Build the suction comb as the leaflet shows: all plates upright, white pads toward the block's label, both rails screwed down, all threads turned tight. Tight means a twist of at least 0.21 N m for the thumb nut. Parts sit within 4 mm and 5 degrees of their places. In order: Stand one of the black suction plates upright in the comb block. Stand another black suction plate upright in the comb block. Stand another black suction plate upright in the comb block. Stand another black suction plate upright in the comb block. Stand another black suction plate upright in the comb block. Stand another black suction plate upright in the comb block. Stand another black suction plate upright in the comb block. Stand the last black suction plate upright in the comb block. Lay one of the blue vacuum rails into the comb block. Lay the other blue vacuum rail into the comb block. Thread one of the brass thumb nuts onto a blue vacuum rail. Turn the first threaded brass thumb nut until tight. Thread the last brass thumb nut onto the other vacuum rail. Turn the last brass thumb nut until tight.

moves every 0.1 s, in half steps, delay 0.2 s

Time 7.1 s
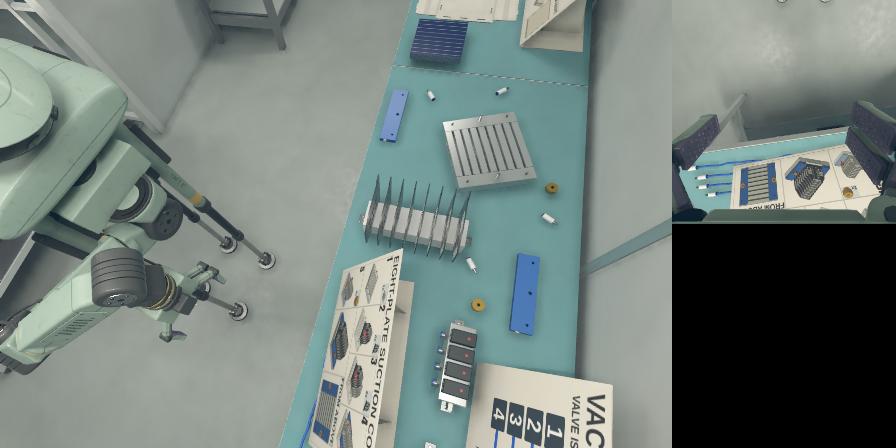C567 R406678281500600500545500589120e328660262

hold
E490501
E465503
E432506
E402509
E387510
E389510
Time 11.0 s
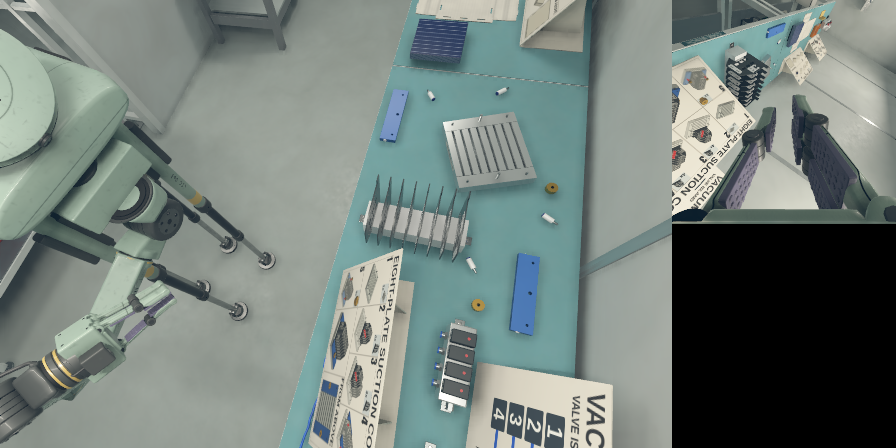C567 R405644279566529569481417553016e326705258

R472508460532492483500
R473514462532492483500e507562521
R472520458534492484500
R471524456533492485500
R472532458533492485500
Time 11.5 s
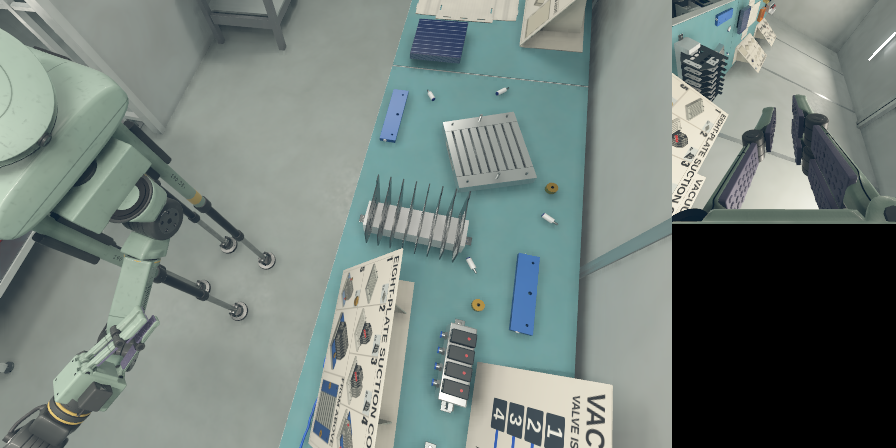C567 R397646267562492578462410521016e329723262

R472536458533490487500
R472540458535490486500
R472544458533490487500
R470548459533490487500e510556540
R468554460534488488500
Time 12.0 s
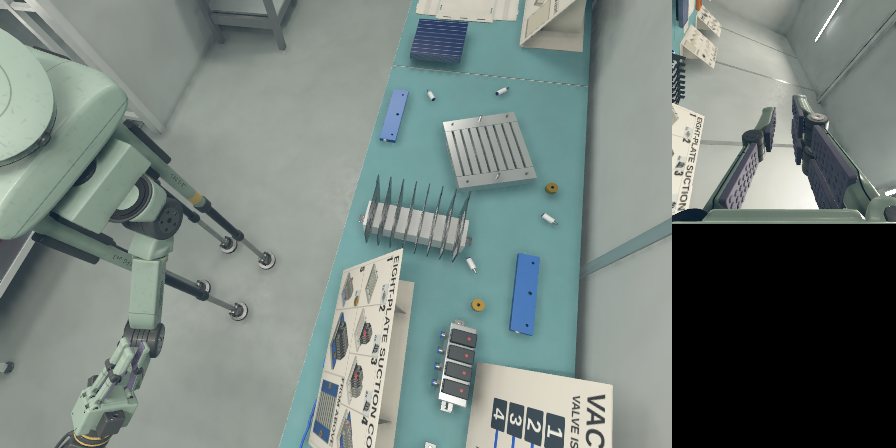C567 R389656256552460575450414489016e334741270

R467560462534488488500
R469564466534488488500
R468568469534488488500
R467572471533486489500
R464576475533484489500e512546554
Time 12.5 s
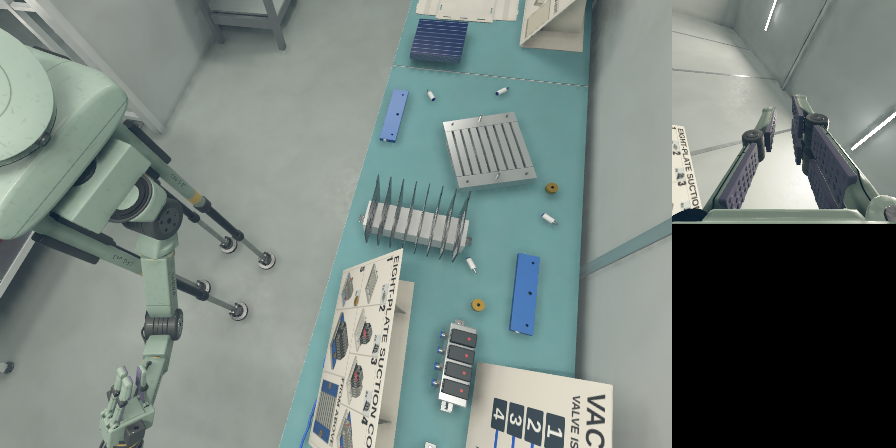C567 R381671245539432562444429458016e337756282

R464578479530484488500
R462576485527484487500
R464562495523480487500
R471520509507476486500
R480480523492472482500
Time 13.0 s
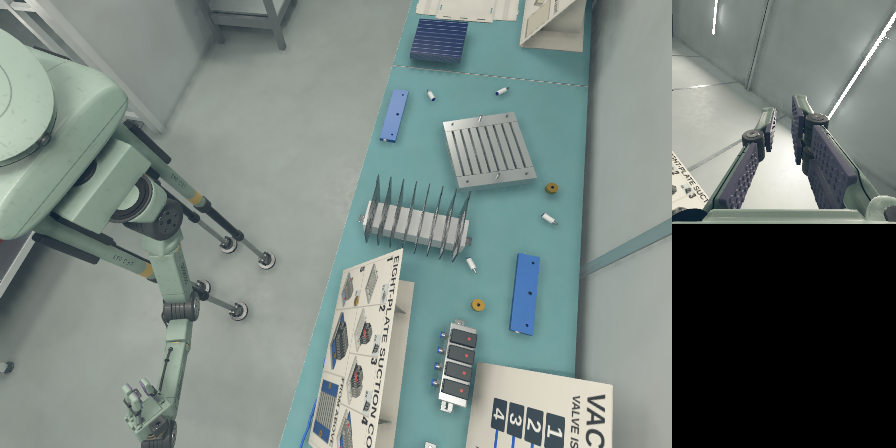C567 R371691240524414545446450432016e342768297

R480462529483470482500
R480464529481472482500
R480468529480472481500e504482470
R481472531480472481500
R480476529479474483500
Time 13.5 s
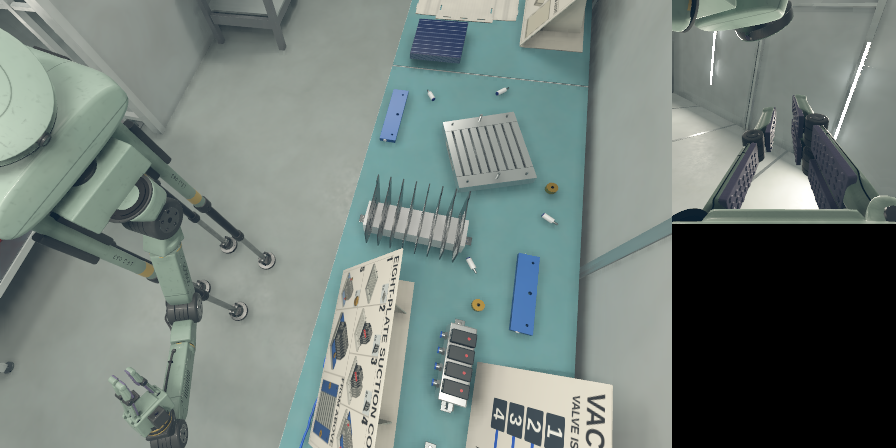C567 R365686246498417555457451424016e345768295

R482478528477474484500
R484482527475474483500
R485486525477478484500
R489492514486486489500
R495496504494494496500
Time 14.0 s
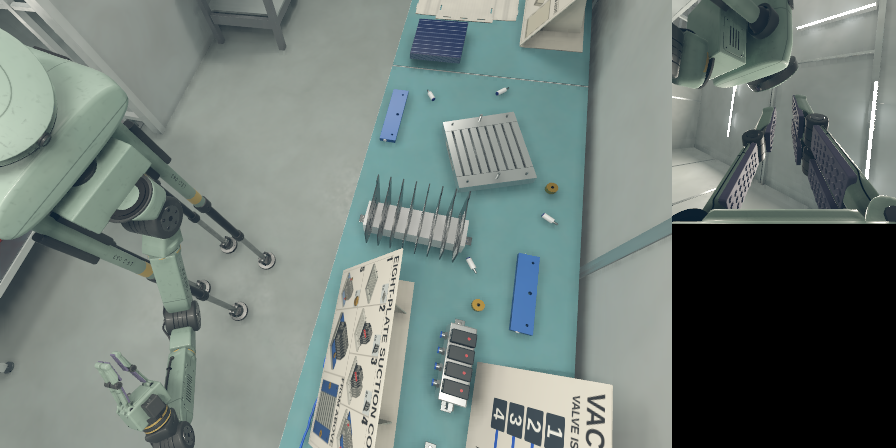C567 R360681253471432567466441426016e347763288

hold
hold
R494498511490492493500
R488496521478482486500
R483496525471480485500e507476472
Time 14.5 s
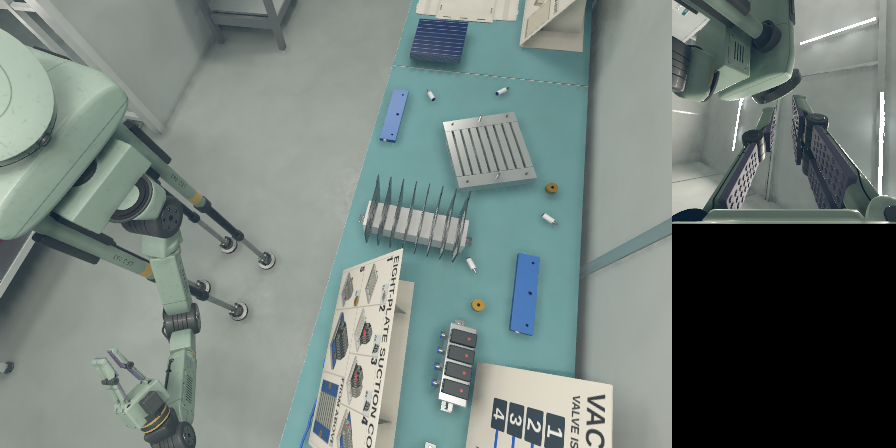C567 R359680255465437569468439428016e348762285

R482498524471480485500
R484500523471480485500e543486482
R488502521470482483500e588496494
R490506520468484484500e614496502
R490508520468486484500e618490507
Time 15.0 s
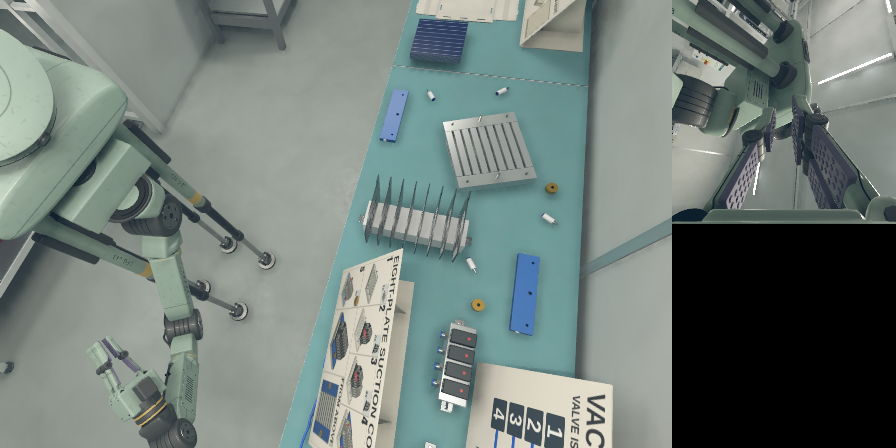C567 R355679261445462574470426440016e353757280

R491510518470486483500e620480510
R493512514470488483500e619470513
R495516513468490484500e617460514
R497516512467490482500e613452516
R501516511467492482500e605444517
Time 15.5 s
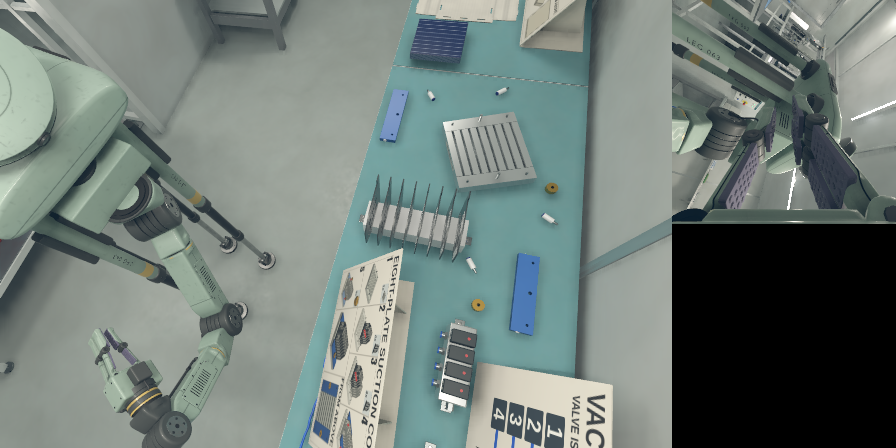C567 R352682266433493574464416459016e384753282

R504518509467494480500e599436518
R506520508467496480500e594428522
R508520507468496479500e586424524
R510518507468498479500e577422524
R513518505467500478500e568418523
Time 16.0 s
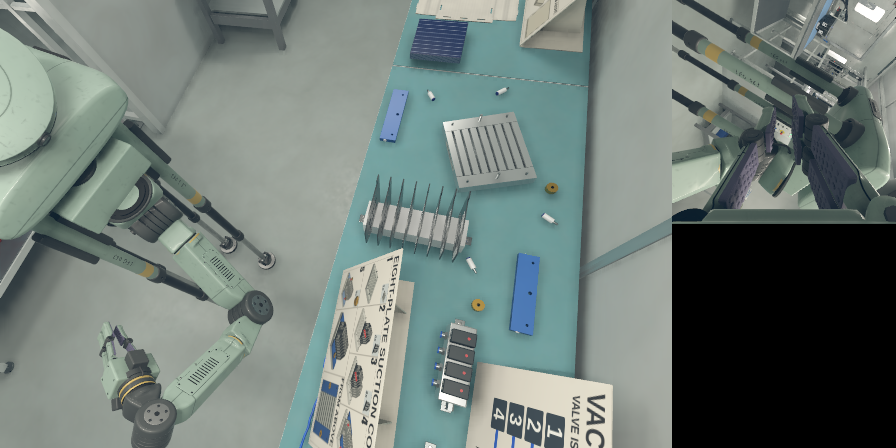C567 R353686268431523568452414481016e411738287

R514516502467502478500e559416523
R516514501467504478500e553414524
R519514502469506477500e547414525
R521514501471506476500e541414527
R523512502473508475500e533414529
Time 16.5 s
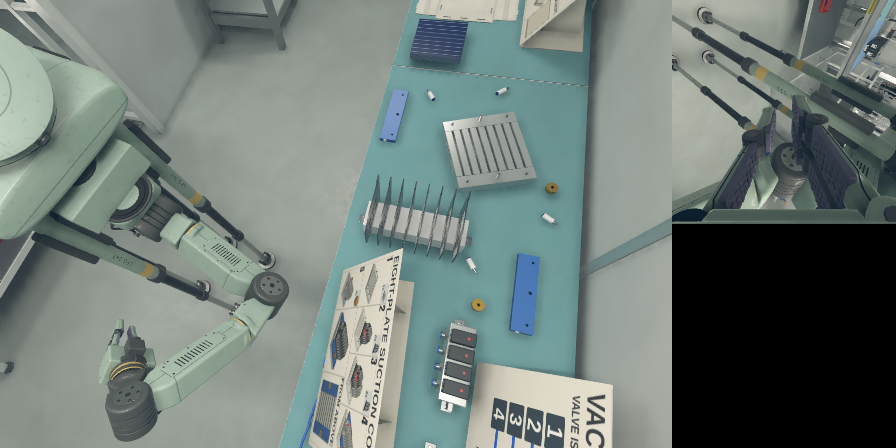C567 R356691269439555558436423505016e428716293

R523510502473510475500e526414528
R525508502474510472500e522412529
R529508500474512472500e518414529
R530502499477514473500e511414528
R528500498478514473500e506416528
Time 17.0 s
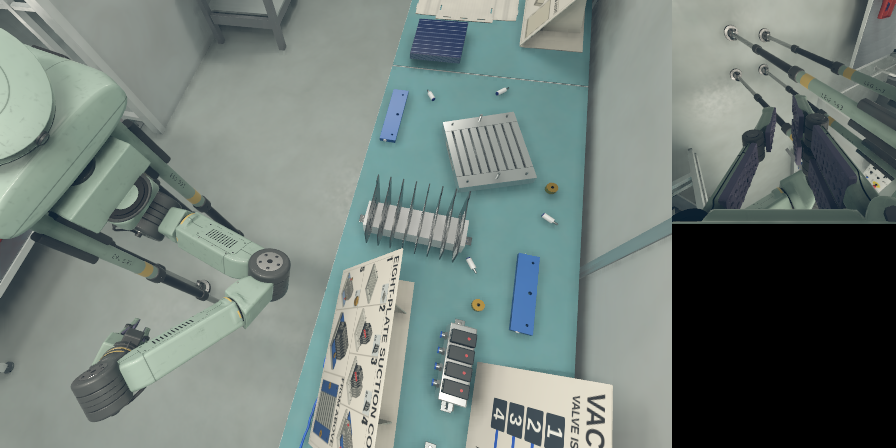C567 R363694270462581544421447530016e436694300

R530496497479514470500e500416529
R530494497481516469500e495418527
R531494496482516471500e491420528
R530492497485516472500e489424527
R528492498487516473500e487434524
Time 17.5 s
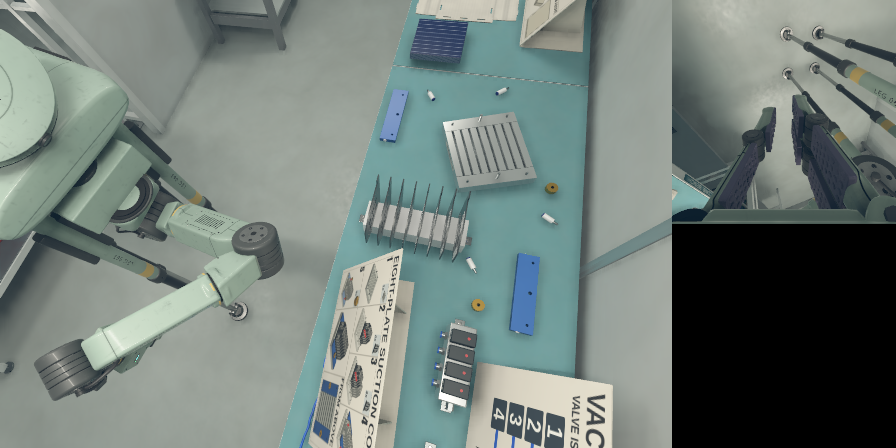C567 R371694269491595530416476549016e437671308

R522490499490514478500e487448519
R517492499492510484500
R511494499497506488500e491474509
R504498500499502494500
hold
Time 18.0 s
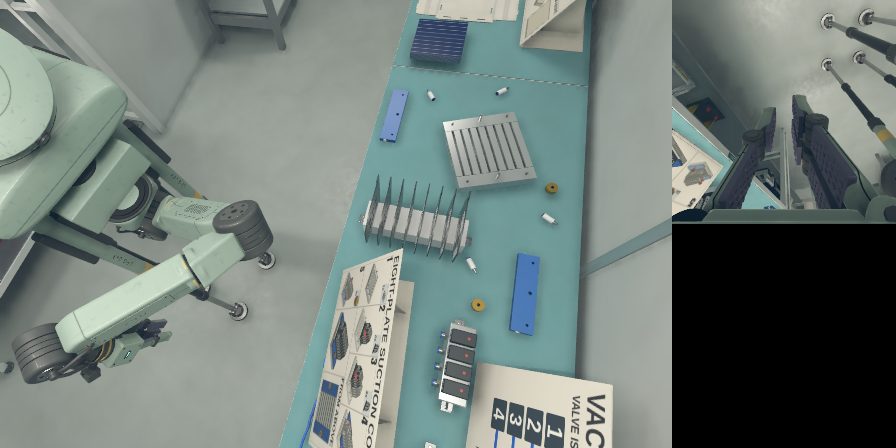C567 R377692269512597521420497559016e435656313

R500500500
hold
hold
B503503502
B507508506
B513514511
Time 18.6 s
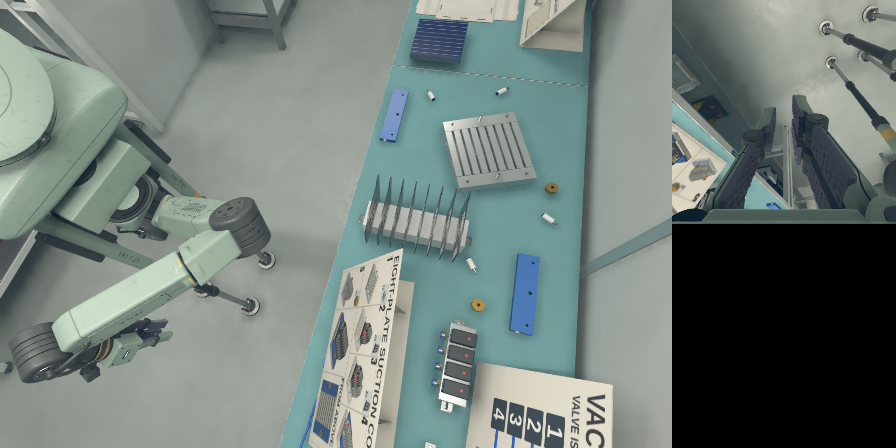C567 R377691269515597521420500560016e434654314

B519519515
B524524519
B527529522
B531533525
B534537528
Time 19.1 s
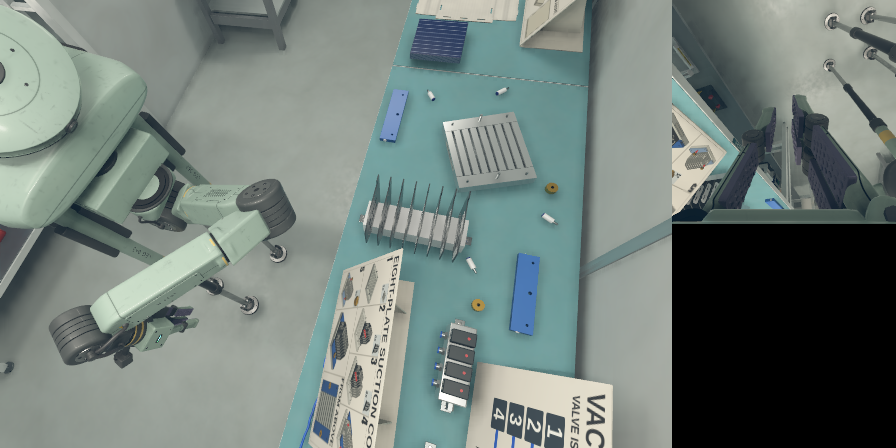C567 R394691277514597522417500556016e446654323

B537540530
B538542531
B539543532
B540543533
B540543533
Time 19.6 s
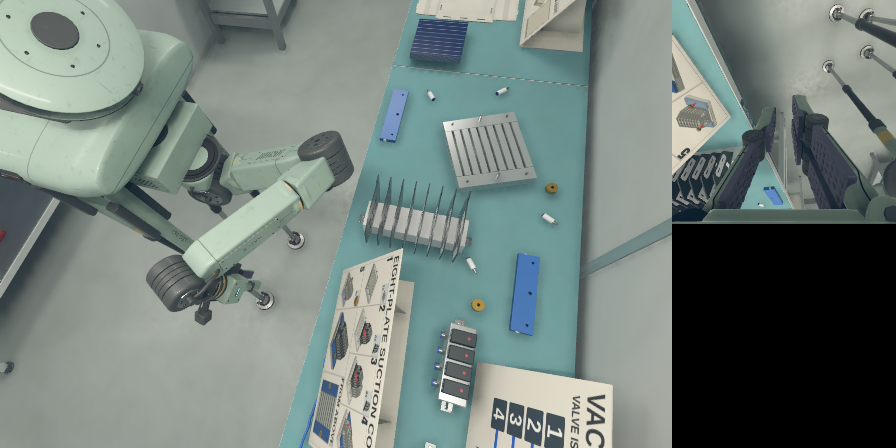C567 R426691296512597523412500548016e476654349

B540543533
B538541532
B536539530
B533536527
B530532524
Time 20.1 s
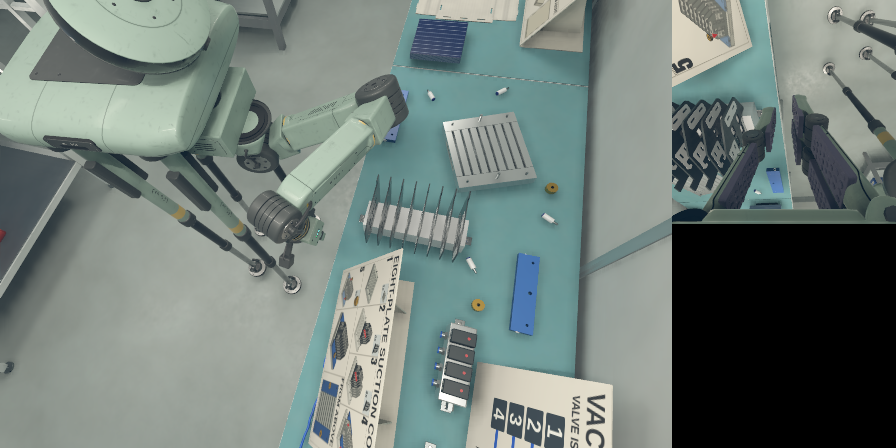C567 R463691324509597524407499536016e506654382

B526527521
B522523518
B517518514
B511512509
B506506505
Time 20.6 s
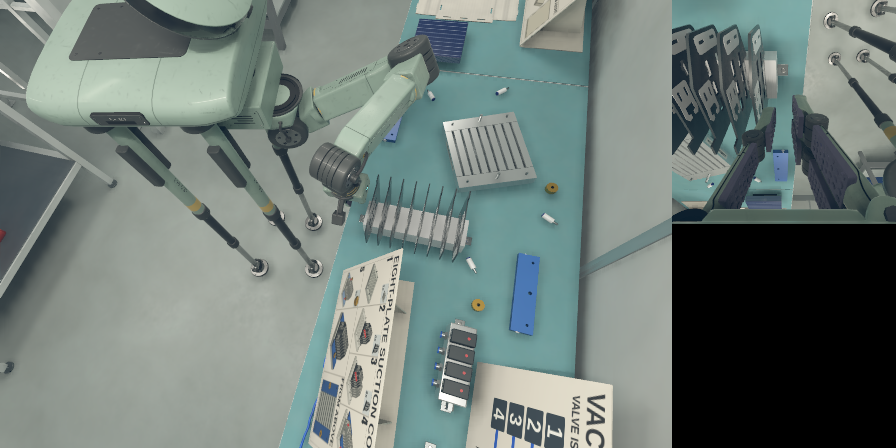C567 R489691347507597525404499528016e524654408

hold
hold
hold
hold
hold
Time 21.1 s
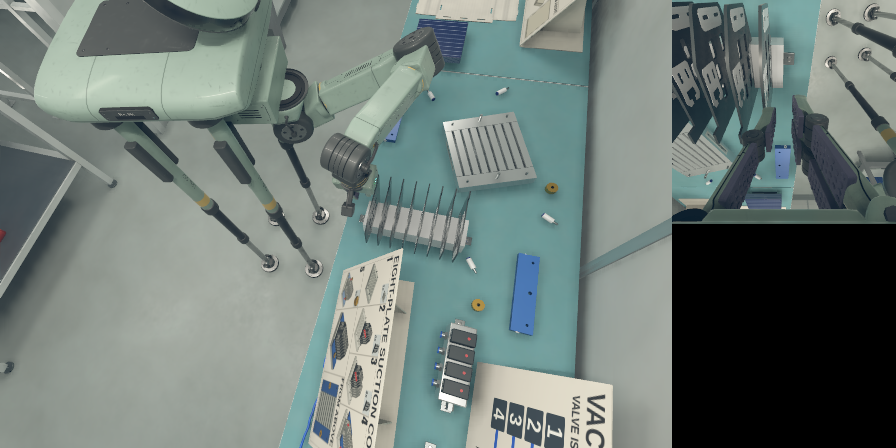C567 R492691350506597525404500527016e528654413

E492501
E472505
E448510
E436512
E447510
hold
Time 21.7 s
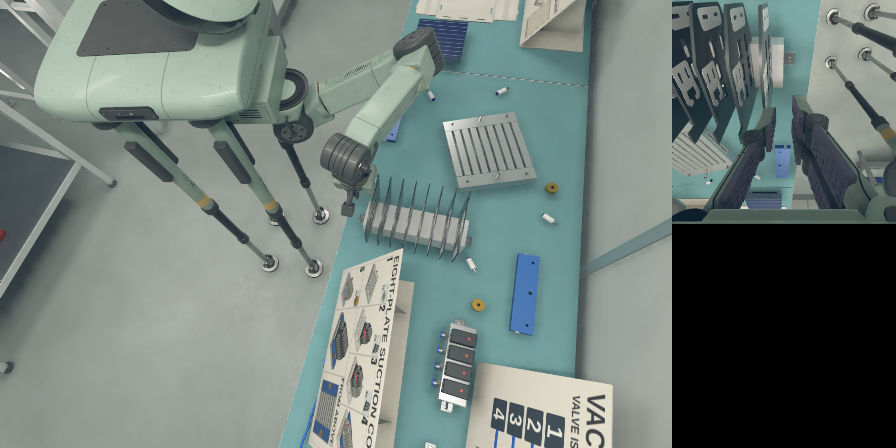C567 R492691350507597525404500527016e528654413

hold
hold
hold
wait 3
R505502496
R509502490
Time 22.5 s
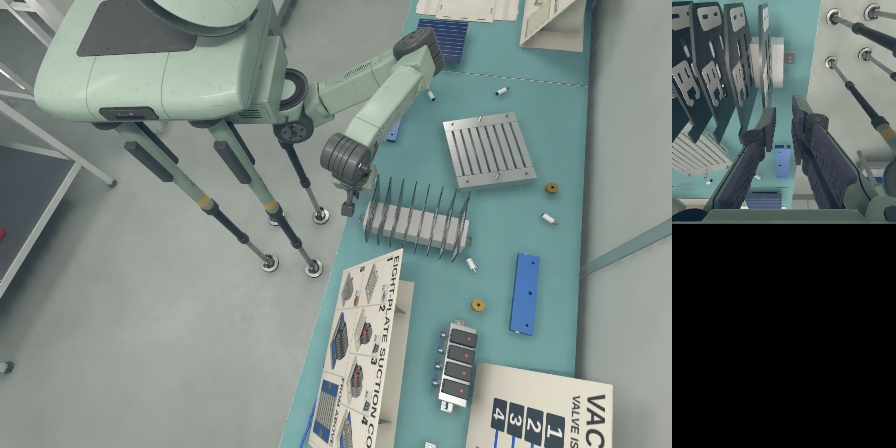C567 R492691350507597525404500527016e528654413

R516504484500502500500
R521506480e499498492
R517512483e495492498
R512518487499500498500e495488504
R506524494e493484509
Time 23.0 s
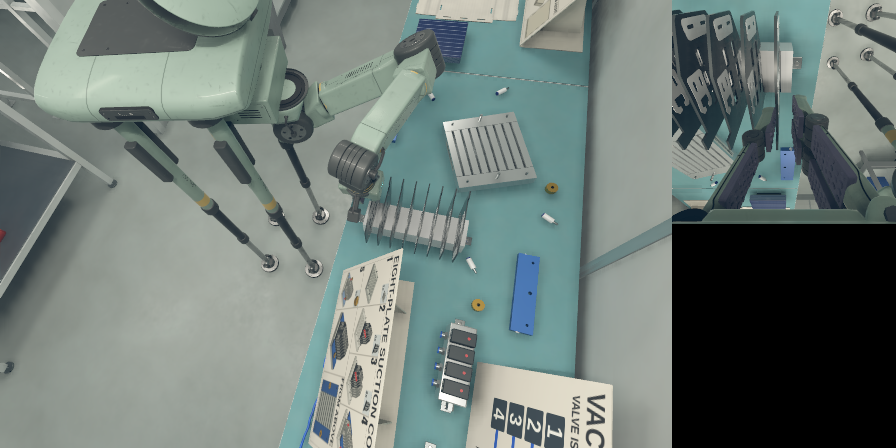C567 R495693347506597525404499527016e528655411

R502530499
R501532502
R503532501
R500532500
R500532500
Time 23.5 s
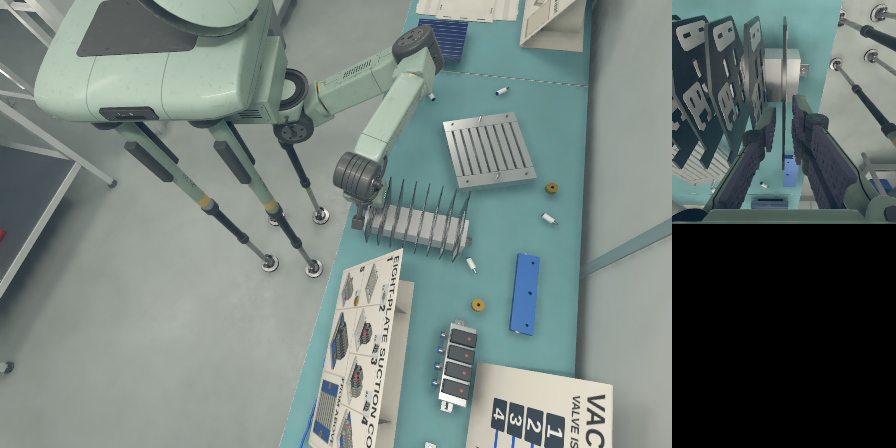C567 R497699346507596525404500527016e527653413

R500524500
R500518500
hold
R500502500
hold
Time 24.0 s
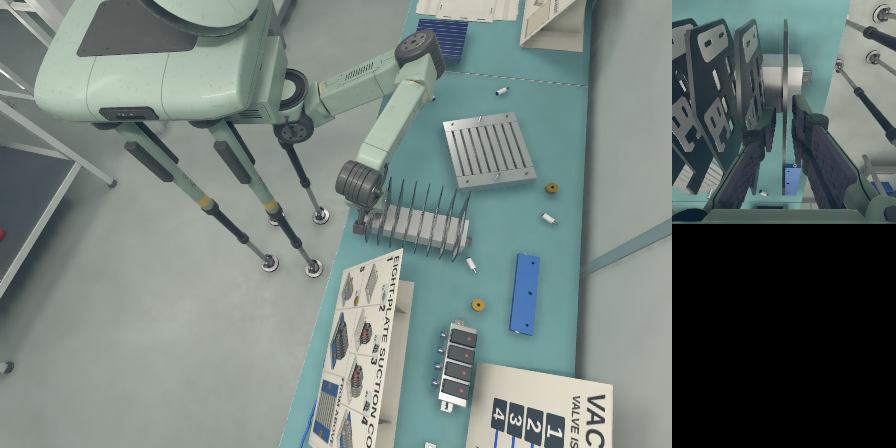C567 R497706346507597525404500527016e529656413

hold
R498500501
R498500501500500500484
hold
hold
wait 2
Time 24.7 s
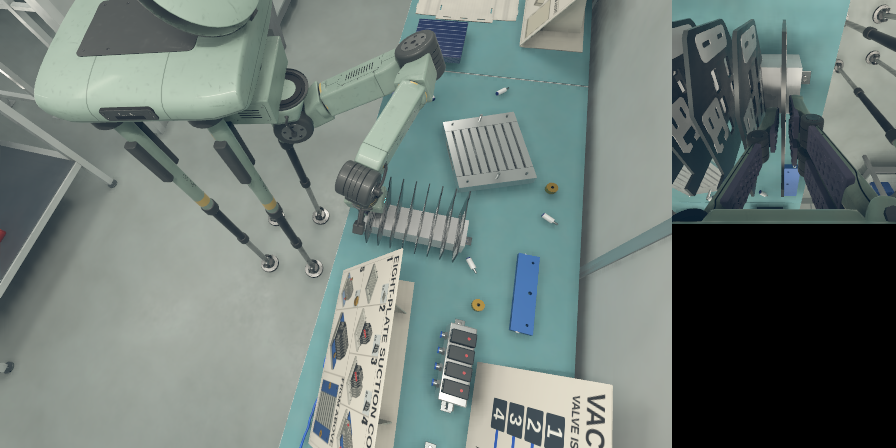C567 R496707346507597525404500527006e529656413

hold
hold
hold
R500494500
R500486500
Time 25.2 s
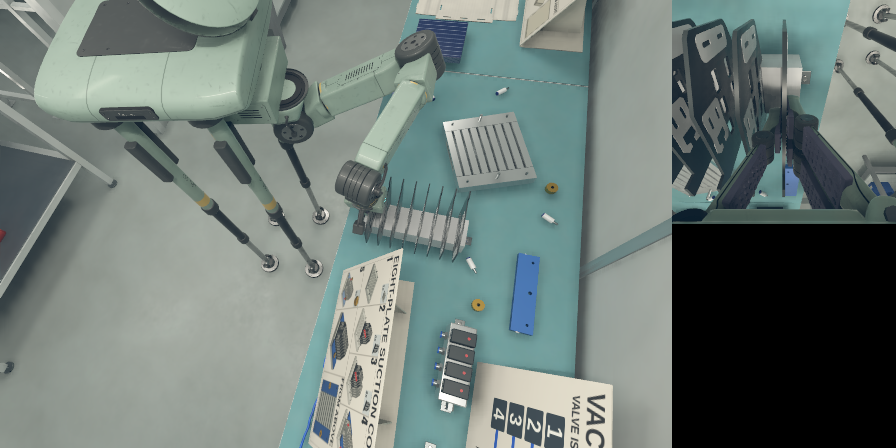C567 R497707346507597525404500527002e529656413

R500480500
R500474500
R500468500
R501462502
R501464508
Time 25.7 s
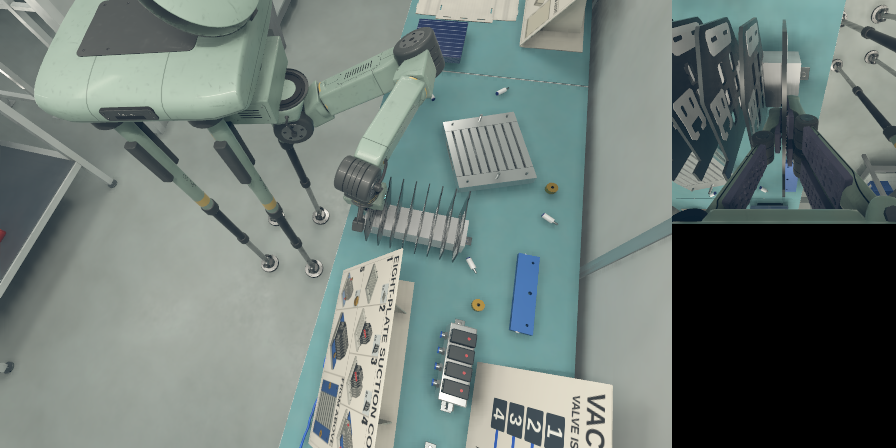C567 R497702346507597525404500527002e528655413

R504470518
R508482542498498501500
R509492562496498501500
R513496574496498501500
R516496575494496502500e483508597
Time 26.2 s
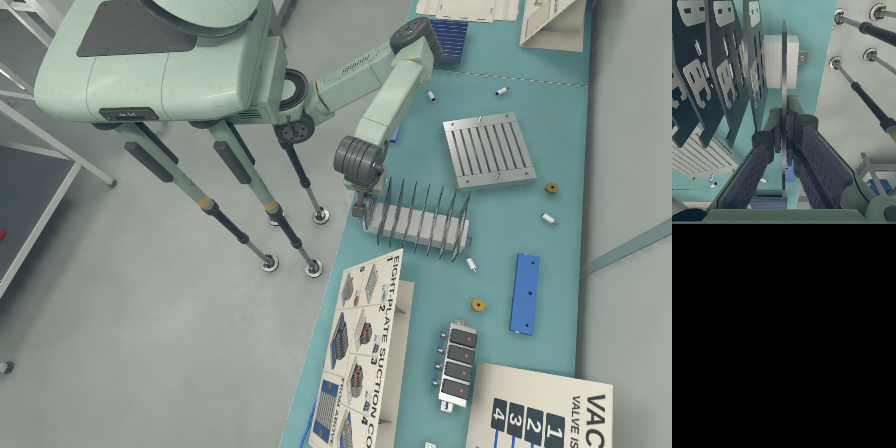C567 R497694350507597524404500527002e526652418

R518498574492496503500e471502610
R522500575491496503500e458502616
R529498570487496505500e453512614
R535498568485496505500e447520614
R538496565482496504500e436520609
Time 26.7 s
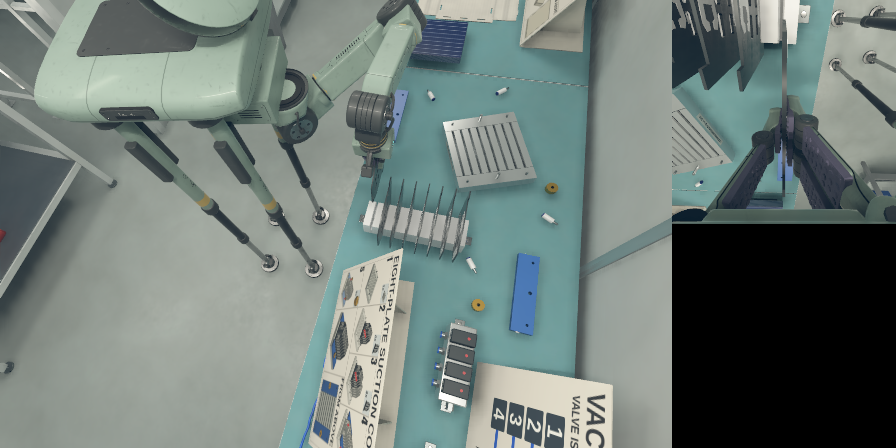C567 R502694372504599516403501524002e521655445

R541498562479494505500e421520608
R546498558475494507500e416522599
R550500552472494505500e418526586
R560498549470494504500e428538574
R564498543468494505500
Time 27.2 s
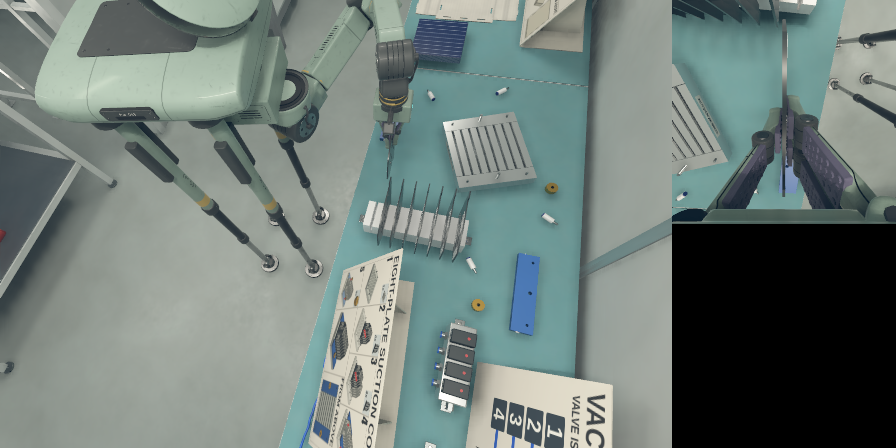C567 R513693389499600495402500519002e502661474

R568500536466494506500
R567502527464494506500e485578529
R567504521465494504500
R563504516467494503500
R541502509480496503500
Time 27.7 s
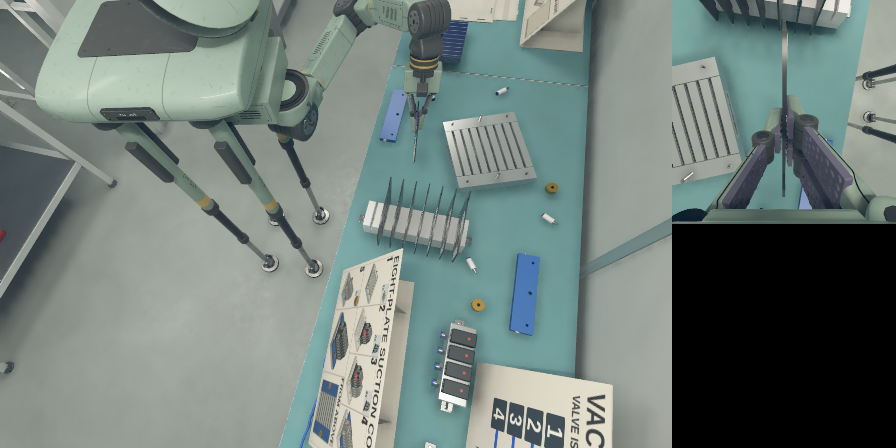C567 R530693399494593464401500514002e491677488

R514502504
hold
hold
hold
hold
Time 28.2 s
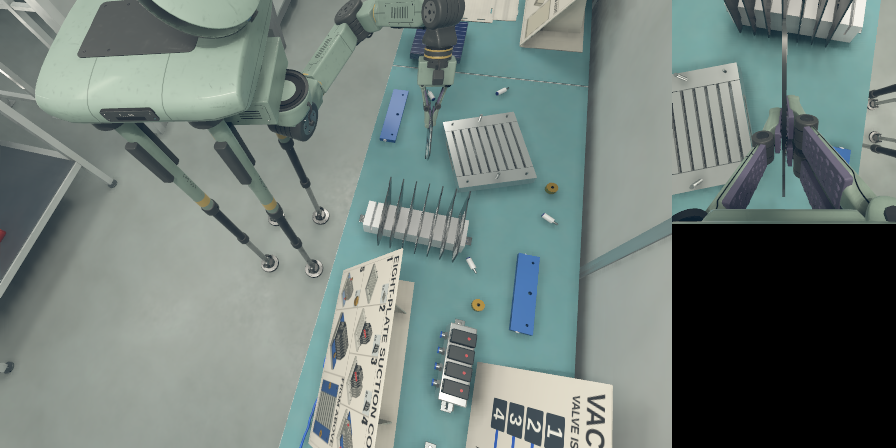C567 R537694401494588453401500512002e490686489

R499498498
hold
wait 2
Re489484506
Re472456512
Re462434511
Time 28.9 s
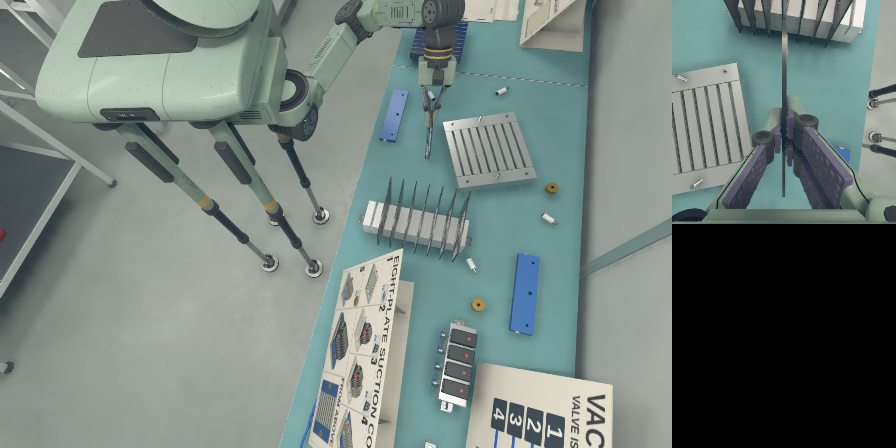C567 R537694401494588453401500512002e491686489

Re456428509
R500498500497500499500e457426504
Re458426500
Re459424493
R500500500500500500500e461426486
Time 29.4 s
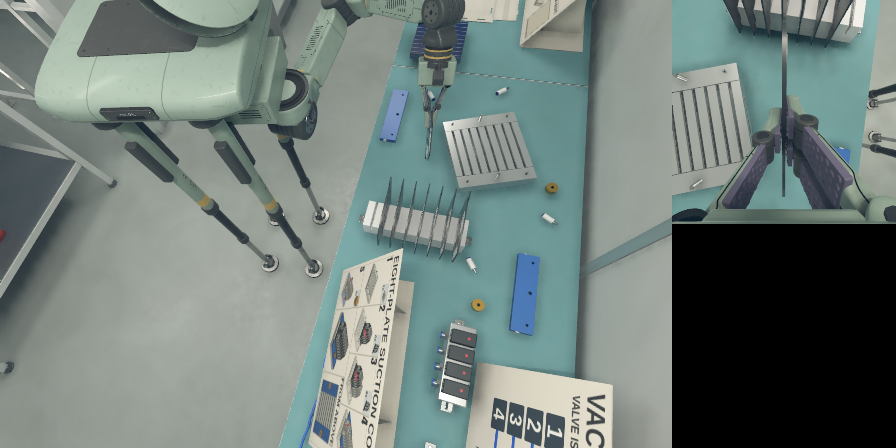C567 R537694401494588453401500512002e482670491

Re469440485
hold
hold
hold
R510500503496500501500
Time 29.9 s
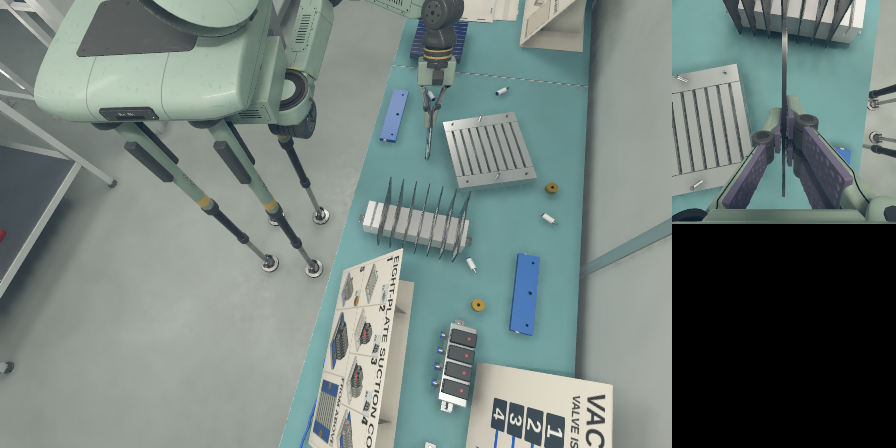C567 R537694400494588452401500512002e473654488

R521500505490498501500e517536511
R537500508484496502500e529562515
R549502508478496503500
R564506507472496504500
R574508506467494503500
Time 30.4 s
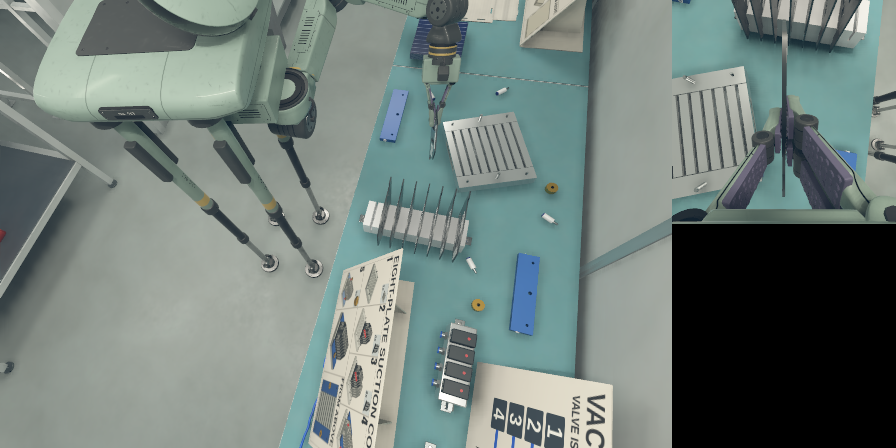C567 R542694402495584446401500511002e477661490

R577510509466492501500
R579514508466492501500
R577514507468494500500
R577516507470492500500
R575520508473492501500
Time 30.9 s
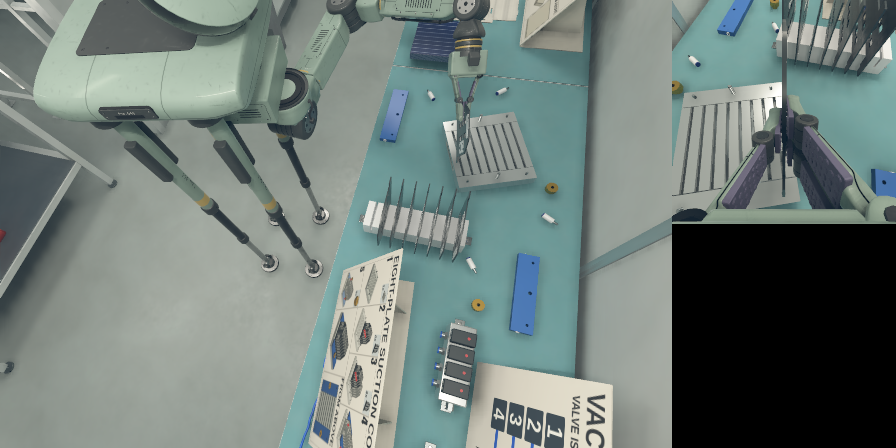C567 R561696404495565424400500506002e486680491

R576522512473492501500e533552480
R577522513475492500500
R575520514476492498500
R575520514478492499500
R575522514480492498500
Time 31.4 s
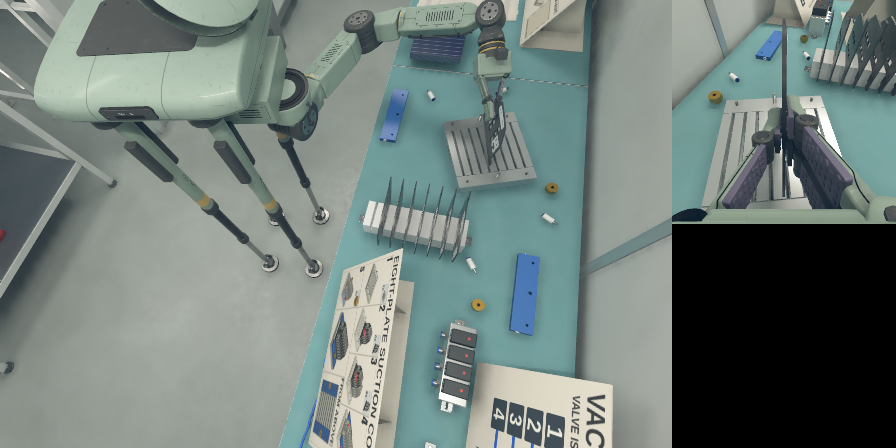C567 R581702407500544410400499500002e496695486

R563522512485492499500
R548522511489492500500
R537514508491494499500
R526510508
R514504504497498499500
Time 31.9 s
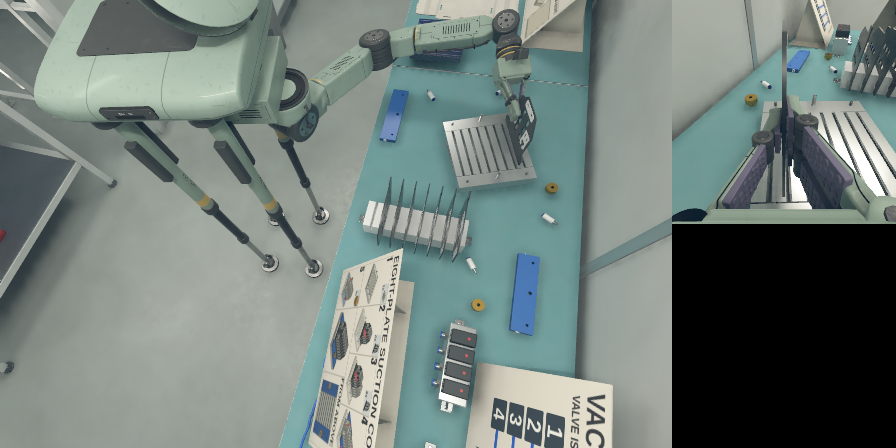C567 R598708410506529404400499494002e506704477

hold
hold
hold
R499502498
R501506497499500503500
